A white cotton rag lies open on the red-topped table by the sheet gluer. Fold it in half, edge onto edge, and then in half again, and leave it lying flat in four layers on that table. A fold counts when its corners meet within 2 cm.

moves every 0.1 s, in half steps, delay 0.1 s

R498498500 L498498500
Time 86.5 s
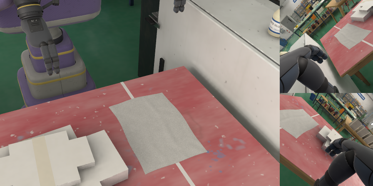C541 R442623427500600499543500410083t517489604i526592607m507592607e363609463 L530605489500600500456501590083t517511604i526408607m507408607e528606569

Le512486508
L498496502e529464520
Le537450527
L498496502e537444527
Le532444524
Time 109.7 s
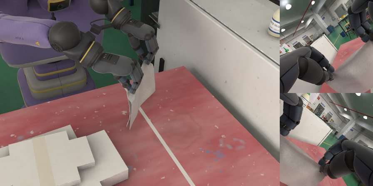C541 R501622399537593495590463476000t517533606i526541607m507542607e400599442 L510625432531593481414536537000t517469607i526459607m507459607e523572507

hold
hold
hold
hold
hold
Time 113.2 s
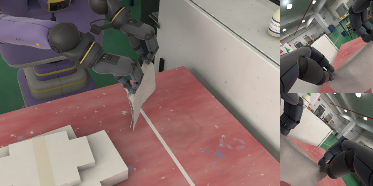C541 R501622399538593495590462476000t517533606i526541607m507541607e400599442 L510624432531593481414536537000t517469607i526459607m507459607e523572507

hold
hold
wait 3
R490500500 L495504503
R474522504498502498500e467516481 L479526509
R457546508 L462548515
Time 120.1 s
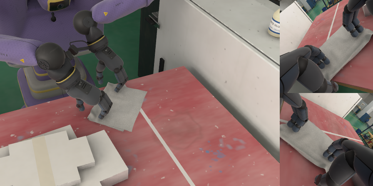C541 R472653409496600506596506474046t517509605i526571606m507571606e381607435 L482655442491600498409493540046t517491606i526429607m507429607e520592501

hold
R498498502
R495500503 L496500501
R489500505 L494500501m500499500
R487498505 L495500503
R489498505 L493500504
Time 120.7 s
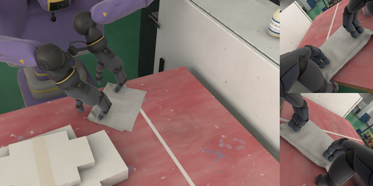C541 R471653409496600506596506474046t517509605i526571606m507571606e380607435 L481656442491600498409493540047t517491606i526429607m507429607e519593500

R489500505 L493498504
R487500505 L492498502
R487500505 L492498502
R489500505 L495498503
R493500504 L497498503
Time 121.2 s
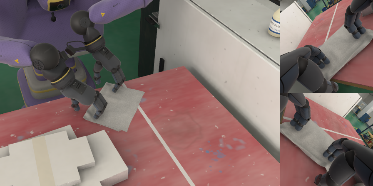C541 R468653410496600506596505474046t517509605i526571606m507571606e377608434 L480656442491600498409493540047t517491606i526428607m507428607e518593500

hold
hold
hold
Lm500501500e495480495
Le488458492
Le484450493
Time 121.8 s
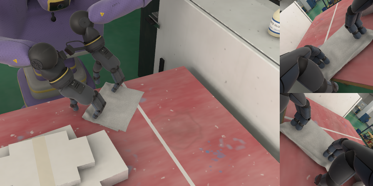C541 R468654410496600506596505474047t517509605i526572606m507572606e376608434 L479656442491600498409493540047t517491606i526428607m507428607e518591499

L500496500e480450492
Le478452493
Le476452495
Rm500500501 L500496502
hold
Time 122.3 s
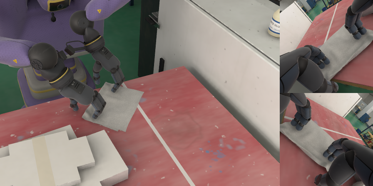C541 R468654410496600506596505474046t517509605i526571606m507571606e376608434 L479656442491600498409492540046t517491606i526429607m507429607e512577498

hold
hold
R498474502500502500500 L500472502498502500500t500512500i500488500m500488500e512504506
R501452504500506500500 L504448501498508498500e522494516
R510450506501518496500 L521452501497520497500
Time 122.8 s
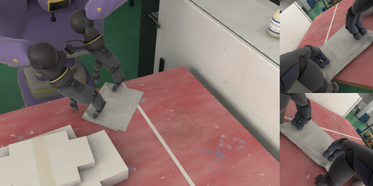C541 R468652410496600506596505473047t517509605i526571607m507571607e376607433 L479654442491600498409492540052t517494606i526426607m507426607e513576498

R516464509503528493500 L537470500495530497500
R520478508501530494500 L552484494495534497500t500501500
R522484507500530492500m500500499 L557486487495534497500
R514488507501532494500m500500499 L546488484495534497500
R505490505501532496500m500500499 L530492479496534499500
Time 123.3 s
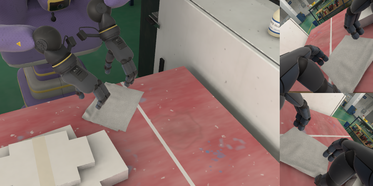C541 R472644411503600507587500451047t517509605i526571607m507571607e377604433 L490646440492600496423497563070t517503606i526417607m507417607e524573508

R499492504502532498500m500500501 L519492475496536501500e519502518
R497494505503532497500m500500501 L515494474498536502500
R495494505504532499500 L515494474500534502500
R494496508504532499500e506494501 L515496474500534502500
R494496510502532500500 L514496472501534504500
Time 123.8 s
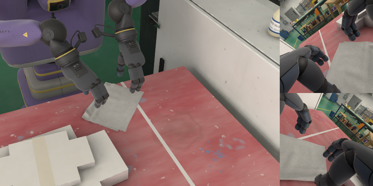C541 R473642412508599507568500427047t517509605i526571607m507571607e377603433 L496645433490599496448498585070t517503606i526417607m507417607e530573513

R494496510502532500500 L511496469501534504500
R496498519505532495500 L501496457500534502500
R496500530506534492500 L485498442502534500500e469520462
R498502535506534492500 L469500433502534500500e453526445
R503502538506534492500 L462500431502534500500
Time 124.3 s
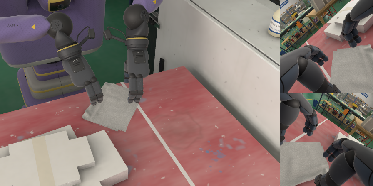C541 R472642416514599508542501409047t517509605i526571607m507571607e379603434 L497645421487599501478496598070t517503606i526417607m507417607e528578510

R506504534506534490500 L469502443502534500500
R508504525506534490500 L479504460502534500500
R510504510505534493500 L489504478502534498500
R516504496501534496500 L494506491502534498500
R516508490499534496500e538502516 L497508495502534498500
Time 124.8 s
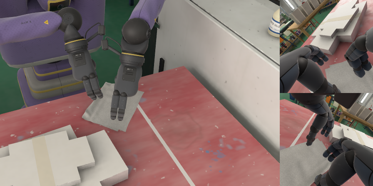C541 R475644423525597506511504401047t517509605i526571607m507571607e385607436 L491646407488599507510494599070t517503606i526417607m507417607e517588499

R516514488501534496500e537504518 L497514497502532498500
R512524489499528496500e533512519 L500526498500528498500
R509532496499522496500 L500534502500522498500
R504522499500512498500 L501524504500512498500
hold
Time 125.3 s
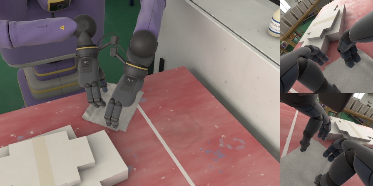C541 R479650420530596498482504402047t517509605i526571607m507571607e394610441 L491653406492599511536493593070t517503606i526417607m507417607e510597495

hold
hold
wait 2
R498498500 L497496505
R498498498
hold
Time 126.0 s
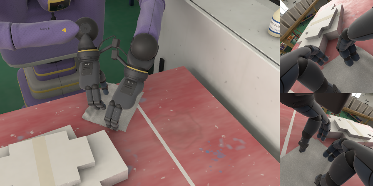C541 R479651419530596498481504402047t517509605i526571607m507571607e394610441 L491654406492599510538493592070t517503606i526417607m507417607e510598494

hold
hold
R498502502 L499502506
R498506502 L499508506
L499508506
L497500505
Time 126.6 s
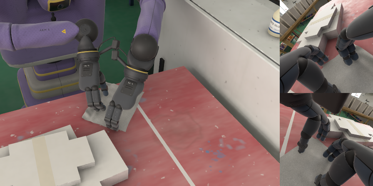C541 R479652419530596498481504402047t517509605i526571607m507571607e394611441 L491655406492599510538493592070t517503606i526417607m507417607e510598495

hold
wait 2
R500498502 L499498504
R500500502 L499500504
hold
R498500500 L497500505
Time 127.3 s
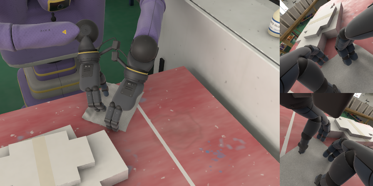C541 R479652419530596498481504402047t517509605i526571607m507571607e394611441 L491656406492599510538493592070t517503606i526417607m507417607e510599495

R498500502
R498500502 L497500505
R498500502 L499500504
R500500500 L499500504
R500500502
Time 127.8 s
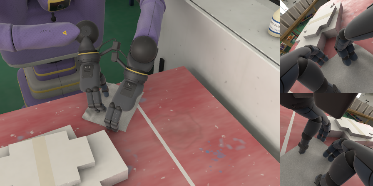C541 R479653419530595498481504402047t517509605i526571607m507571607e394611442 L491656406492599510538493592070t517503606i526417607m507417607e510599495

R498500502
Rm500500499
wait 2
R496500501
R492500502
R491500504m500500501
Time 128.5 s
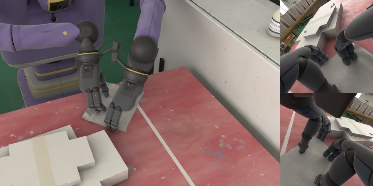C541 R479653419530595498481504402047t517509605i526571606m507571606e394612442 L491656406492599510538494592070t517503606i526417606m507417606e510599495

R491500504
R491500504
R488502503
R488502503
R488502503
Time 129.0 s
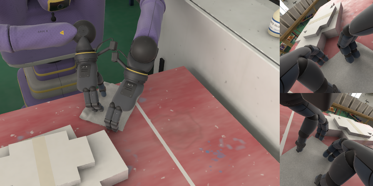C541 R477653420530595498481503402046t517509605i526571607m507571607e392612441 L491656406492599510538494592070t517503606i526417606m507417606e510599495

R491502504
R495502503
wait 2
L497496503
R498500502m500501500 L495492503
L485492505
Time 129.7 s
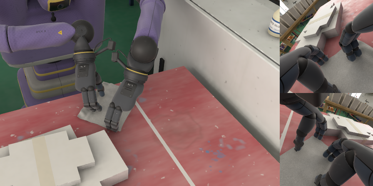C541 R476653420530595497481503402046t517509605i526571607m507571607e391612440 L491656406492599510538494592070t517503606i526417606m507417606e510599495

L477494507
L483500506
L493502504
hold
L499500504
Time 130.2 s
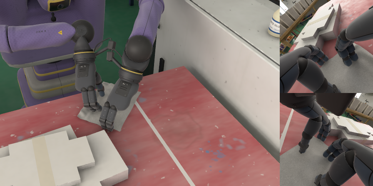C541 R476653420530596498481503402047t517509605i526572606m507572606e391612440 L488656407492599510538493592070t517503606i526417607m507417607e510598495

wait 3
L499504504
L499506504
Rm500500501 L499508504
R498500500
L497510505
hold
hold
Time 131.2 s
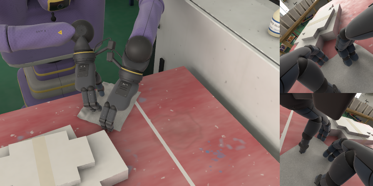C541 R476653420530596498481503402047t517509605i526571607m507571607e391612440 L487656406492599509538495593069t517503606i526418606m507418606e511599495

L499510506
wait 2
Lm500498501
R497498503
R495498503
R494498501
R492498502
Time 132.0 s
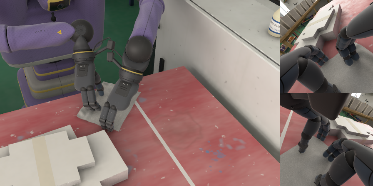C541 R475653420530596498481504402047t517509605i526571607m507571607e391612440 L488656406492599508538495592069t517503606i526418607m507418607e511599495

R492498502m500501500
R492498502
R492498502
Lm500497500
hold
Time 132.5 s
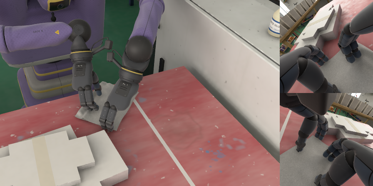C541 R473653421530596498481504402047t517509605i526572607m507572607e389613439 L488656406492599508538495592069t517503606i526418607m507418607e511599495

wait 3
R497500503
R495500503
R493500504m500499500
R491500504 Lm500497500
R491500504
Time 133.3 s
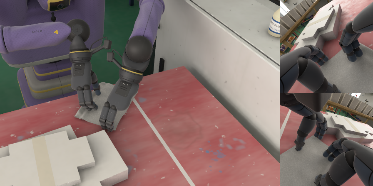C541 R473653421530595498481504402047t517509605i526572607m507572607e388613439 L488656407492599508538495592070t517503606i526417606m507417606e511599495

R493498504
hold
Lm500496501
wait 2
R496500501 Lm500496500
R492500502
R491500504
